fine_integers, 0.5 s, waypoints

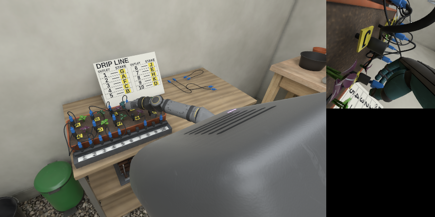R 689 118 976, 93 6 -37, -4 100 6, 20, tips 13 23 105, 18 56 106, 4 56 105. Base. Camera -75 244 1544, 71 -32 -63, -40 -91 0
68873,11753,97609,4,19557,807,1970,1279,2344,10481,1783,5574,10570,375,5573,10485,0,0,0

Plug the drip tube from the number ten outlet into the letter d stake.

68914,11818,97827,447,19585,1469,1951,1297,2345,10486,1703,5511,10497,375,5581,10482,-4,-1,0
